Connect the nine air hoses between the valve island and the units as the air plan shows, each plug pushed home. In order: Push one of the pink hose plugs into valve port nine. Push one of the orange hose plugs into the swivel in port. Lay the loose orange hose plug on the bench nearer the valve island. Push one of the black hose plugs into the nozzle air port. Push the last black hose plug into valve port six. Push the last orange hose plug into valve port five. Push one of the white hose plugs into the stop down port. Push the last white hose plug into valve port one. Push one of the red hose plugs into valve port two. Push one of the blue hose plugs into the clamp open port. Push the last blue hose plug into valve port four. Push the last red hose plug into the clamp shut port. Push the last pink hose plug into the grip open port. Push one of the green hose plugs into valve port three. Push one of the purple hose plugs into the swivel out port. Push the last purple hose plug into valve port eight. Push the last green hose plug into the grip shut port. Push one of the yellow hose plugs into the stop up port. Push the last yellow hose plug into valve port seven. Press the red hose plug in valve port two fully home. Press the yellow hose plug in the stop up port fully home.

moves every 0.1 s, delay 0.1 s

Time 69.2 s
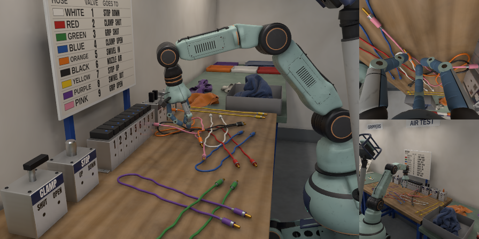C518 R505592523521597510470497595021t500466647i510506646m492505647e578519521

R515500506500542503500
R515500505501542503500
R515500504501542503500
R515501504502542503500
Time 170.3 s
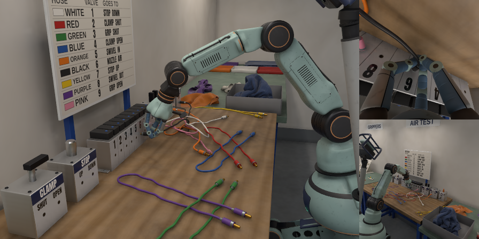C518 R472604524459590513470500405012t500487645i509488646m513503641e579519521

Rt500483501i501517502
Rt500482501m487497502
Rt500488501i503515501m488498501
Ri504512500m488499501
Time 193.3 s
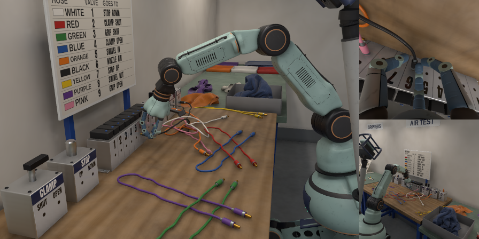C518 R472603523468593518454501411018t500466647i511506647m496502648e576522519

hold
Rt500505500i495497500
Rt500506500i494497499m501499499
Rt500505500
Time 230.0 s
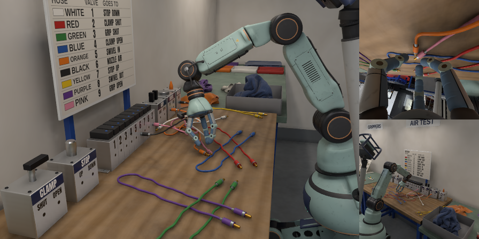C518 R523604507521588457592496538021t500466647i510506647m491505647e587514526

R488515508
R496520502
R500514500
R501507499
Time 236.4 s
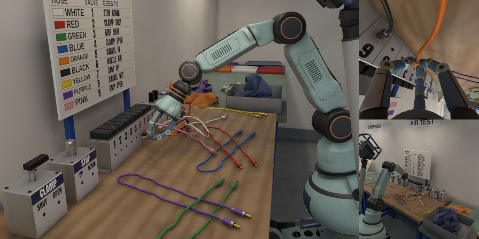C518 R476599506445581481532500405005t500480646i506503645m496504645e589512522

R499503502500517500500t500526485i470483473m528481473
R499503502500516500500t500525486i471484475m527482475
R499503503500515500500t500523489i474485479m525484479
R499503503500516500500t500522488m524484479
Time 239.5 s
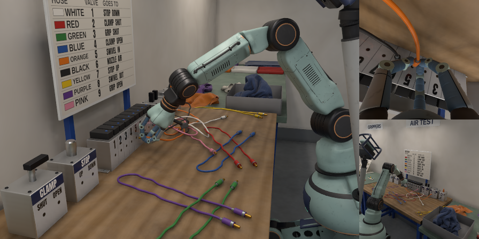C518 R470603513447581524458500409005t500481646i507503645m497504645e580518515

R496501500
R497501500
R497501501
R496501501
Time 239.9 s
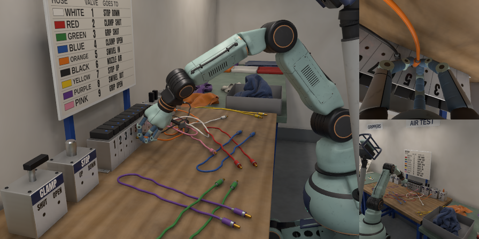C518 R468603513448581525457500410005t500481646i507503645m497504645e579519515

R496500501
R496499501t500528484i468482471m529481471
Rt500529483i467482469m530480469
Rt500530482i466481467m531480467
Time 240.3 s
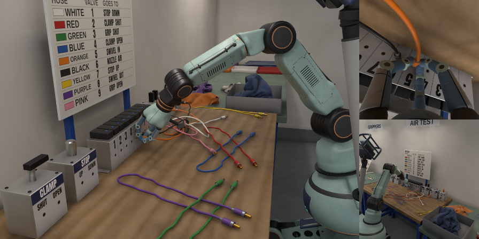C518 R467603514448581525457500410005t500480646i507503645m497504645e578520515

hold
hold
R495500500
R491500502
R488500503
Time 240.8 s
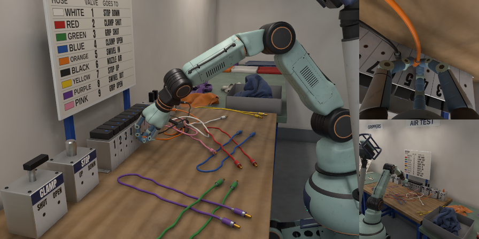C518 R466603514448582526457500410005t500480646i507502645m498504645e577521515

R488500503
R488500503m530480468
R487500503
hold
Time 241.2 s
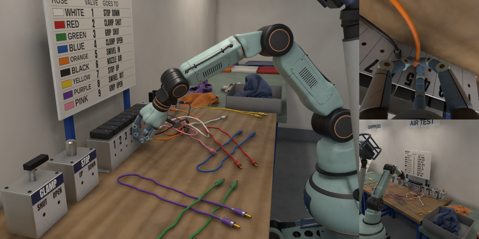C518 R464603515448582526456501410007t500480646i511501646m502503643e575522515

Ri461483465m525481471
R495502500m523482473
R498502499
R498502499t500529482i461483465
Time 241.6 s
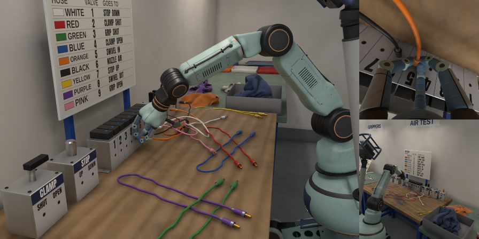C518 R464603515448581526456500410008t500481646i511501647m504503642e576522515

Rt500529483
Ri461483466m523482474
Ri461483465m523482473
R498502499499499500500t500512494i475492484m507494495
Rt500485499i499505500m486509509
Rt500488497m482511509
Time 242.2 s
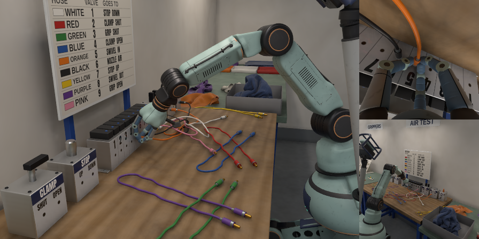C518 R464603515447581525457500410009t500478645i512501647m502503643e576521515

Rt500488496m482512508
Rt500491500m482513508
Rt500497503m482513508
Rt500501503m482513507
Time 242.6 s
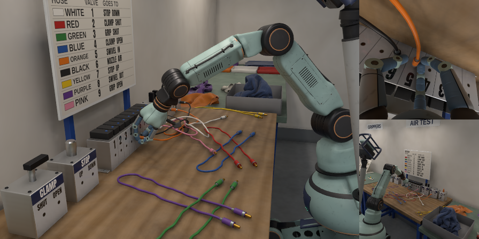C518 R464603515447581525457500410021t500464644i512506648m498506647e576521515

Rt500504502i498500499
Rm484512506
Rm484511505
Rm485510505
Rm485509505
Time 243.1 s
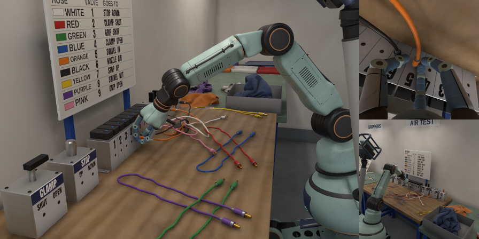C518 R464603515447581525457500410019t500468646i512506648m499506647e576521515

hold
R496499500m484509505
R499492500
R504482502500501499500
R517471507498505497500m482507506
R531465514496511493500m484502505
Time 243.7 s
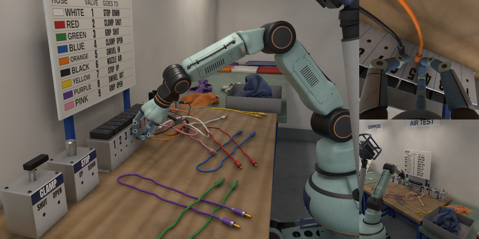C518 R468597516449582525455499411025t500468646i511506647m488513650e580518516

R544468522493517488500t500499500m497496501
R550475527491522486500m507493496
R552483531488525485500t500498500m510493495
R553489533486526484500
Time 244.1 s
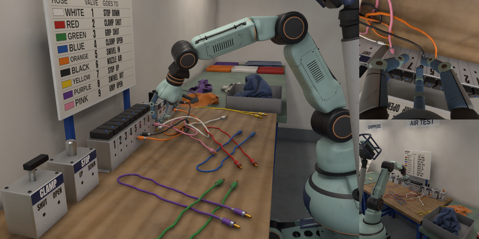C518 R489586527473593525430499429024t500467646i511506647m488508649e590511520

R554495535484526486500t500499501
R554499536483527487500m501498499
R549503533484524490500
R541507527487518493500
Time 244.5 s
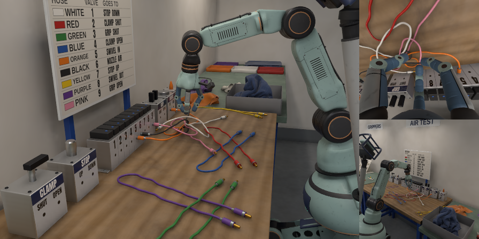C518 R511585541495600507409499459022t500466647i511506647m491505647e599508525

R529509519492511495500
R516509510497505497500
R506505504
hold
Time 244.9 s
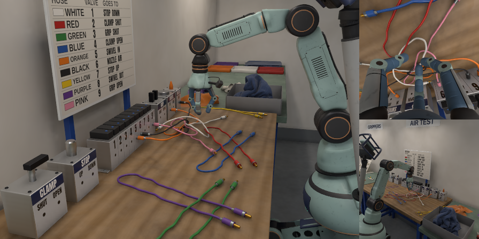C518 R520589546500600500405500469021t500466647i511506647m491505647e602507526

R500500500
R500501500500501500500
R500500500
R500500500500500500500
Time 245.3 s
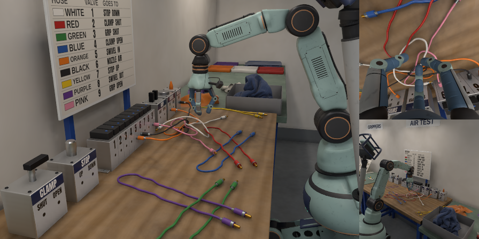C518 R520589546500600500405500470021t500466647i511506647m491505647e602507526

R500500500
hold
R500499500500499500500
R500495498500496500500
R501492496500490500500
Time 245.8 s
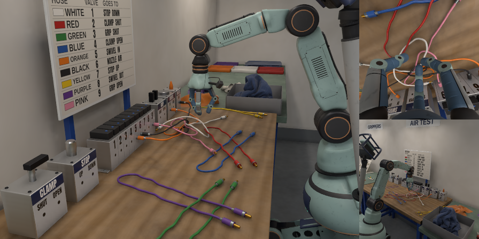C518 R520588546500600500405500468021t500466647i511506647m491505647e602506526

R503494494500479500500
R504498492500469500500
R504500491500463500500
R504502490500461500500
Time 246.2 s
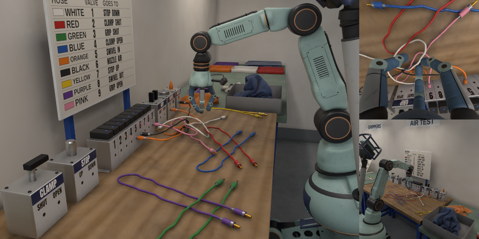C518 R521586543500600500422500437021t500466647i511506647m491505647e604506526

R505504490500460500500
R505505491499460500500
R506507492499460500500
R505508492500461500500
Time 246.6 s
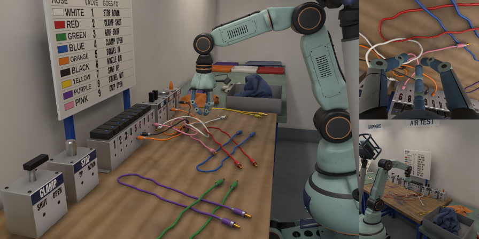C518 R523588539500600500472500404021t500466647i511506647m491505647e606505525

R505510493500465500500
R504511493500470500500
R503512495500480500500
R502511497500489500500
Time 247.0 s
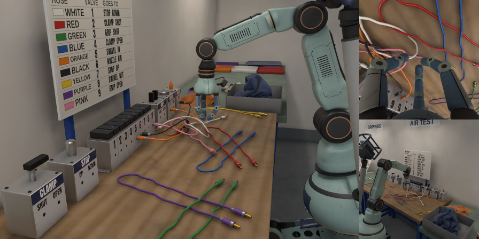C518 R525593536500600500520500402021t500466647i511506647m491505647e607504524

R501507499
hold
R500500500500500500500
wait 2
R501505502500493500500
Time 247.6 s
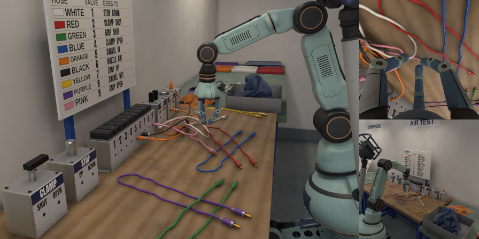C518 R526595536500600500526500403021t500466647i511506647m491505647e607505524

R501511503500485500500
R501514504500482500500
R501514504500481500500
R501514504500481500500
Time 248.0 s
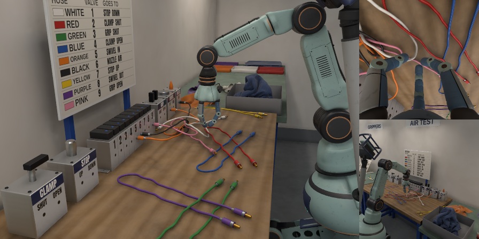C518 R526600537500600500546500411021t500466647i511506647m491505647e605505525

R501514503500483500500
R501519502500490500500
R500523500
R500521500
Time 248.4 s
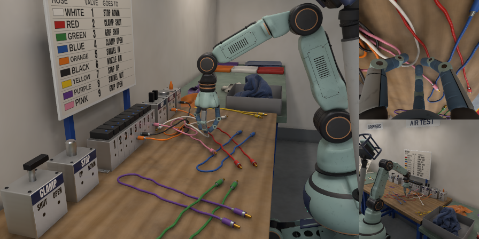C518 R526607538500600500563499422021t500466647i511506647m491505647e602506526

R500515500
R500509500
R500505500
hold
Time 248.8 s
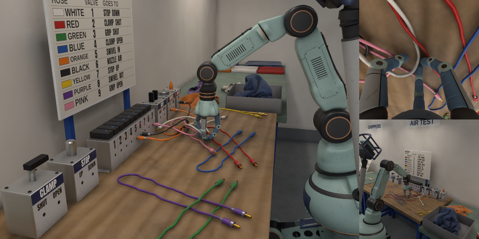C518 R526613538500600500563500422021t500466647i510506647m491505647e600507526

Ri499500500m501500500
Rt500500499m501501500
hold
R500503500500500500500t500505500i496497500m504498500
R500502500t500504500
Rt500504500i496498500m504498500
R500503500t500505500i495498500m505497500
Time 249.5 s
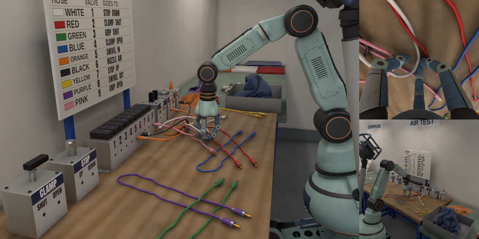C518 R526613538500600500563500422015t500470646i508504647m494504647e600507526

R500505500i495497500
R500507500t500504500i494497499m506497499
R499508501t500505500i493497499
R499509501t500505500
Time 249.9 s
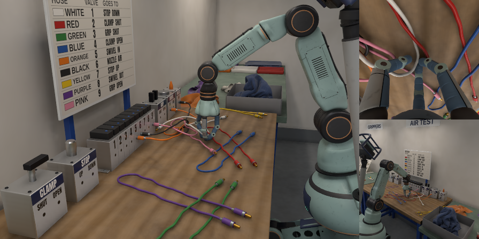C518 R526612538500600500563500422009t500475646i507502648m495502648e600507526

Rt500505500
Rt500505500
Rt500505500
Rt500505500i494498498
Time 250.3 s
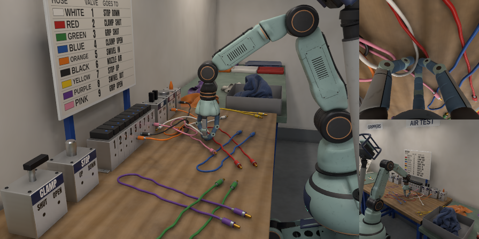C518 R527612538500600500563500422005t500481646i506502649m494501649e600507526

Rt500505500
Rt500506500
Rt500506497i488494493m512495493
Rt500518490i473485480m527486480
Rt500528482i462478464m538479464
Rt500531479i460477459m540478459
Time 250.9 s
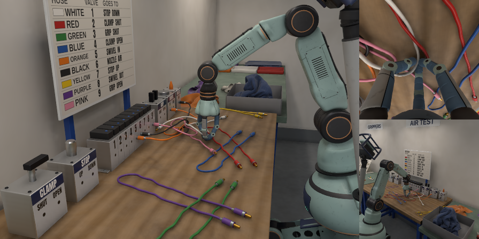C518 R527612538500600500563500422001t500485646i505502648m495501648e600507526

hold
R498507500
R498498500
R496488500
R490480494
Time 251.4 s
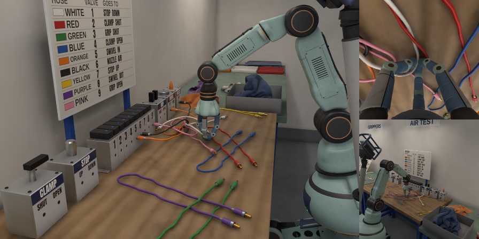C518 R526612538500600500563500422000t500486646i505502648m496500647e601507526

R483479488
R478481486
R476483485
R479489480
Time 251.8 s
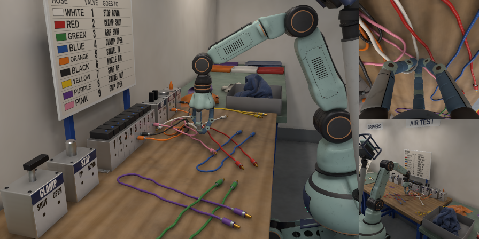C518 R518603533500600500562500422000t500486646i505502648m496500647e598508525

R482494475
R483497473
R483497472
R482498472
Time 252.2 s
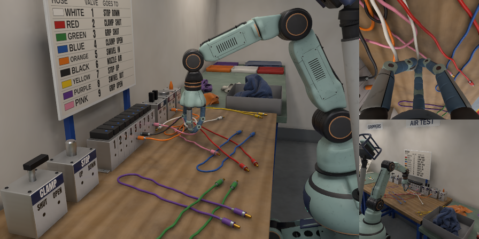C518 R511600523500600500562500422000t500486646i505502648m496500647e592511523

R482498472
R482497472
R484497474
R490499484
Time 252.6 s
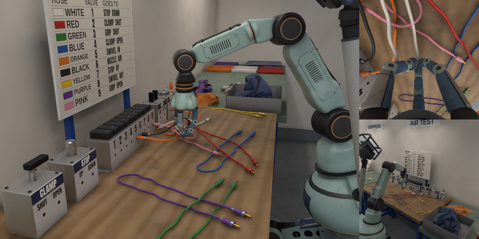C518 R504599512500600500562500422000t500486646i505502648m496500647e587514520

hold
R500500500
hold
R500500497
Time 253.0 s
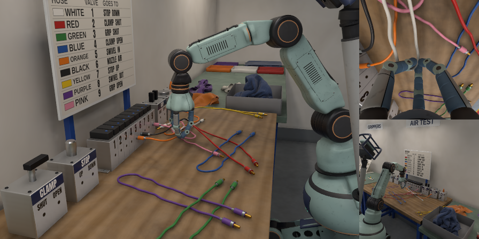C518 R501598508500600500562500422000t500486646i505502648m496500647e584515519

R496500485500499500500
R492501473
R491501467
R491500467
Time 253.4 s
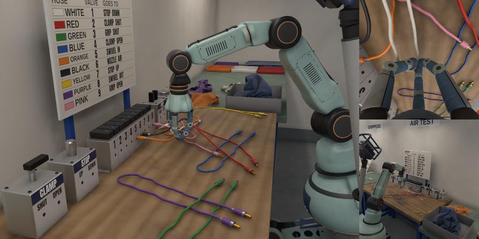C518 R499599500500600500563500422000t500486646i505502648m496500647e581517515

R491500467
R491500466
R490500466
R491500469
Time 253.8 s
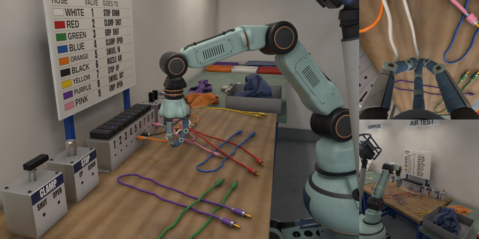C518 R496598487500600500563500422000t500486646i505502648m496500647e577520511

R495500481
R498500493
hold
hold
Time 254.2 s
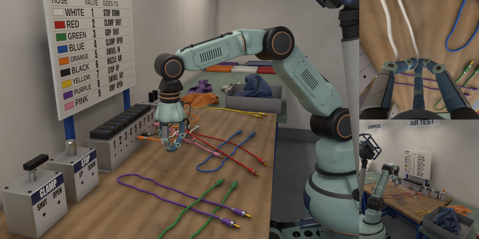C518 R493598479500600500563500422000t500486646i505502648m496500647e574524507

R496500486
R493500472
R491501465
R491501468
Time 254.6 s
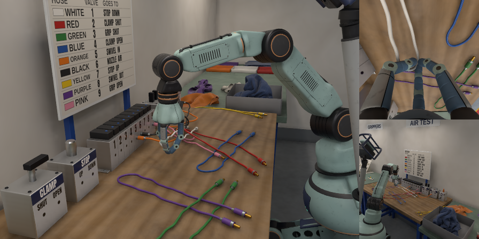C518 R491598471500600500563500422000t500486646i505502648m496500647e570528502

R494500480t500530480
R498500491
hold
hold
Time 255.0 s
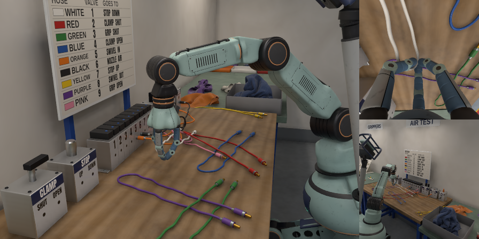C518 R489599464500600500563500422000t500486646i505501648m496500647e569531499

hold
hold
hold
R497500488
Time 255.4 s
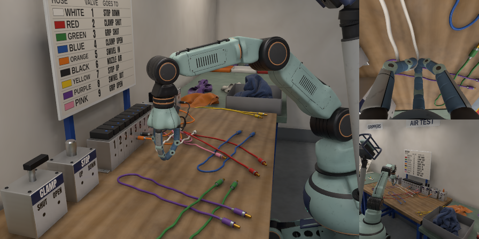C518 R489599464500600500563500422000t500486646i505501648m496500647e569531499

R495500476
R494501470
R494500470
R494500470
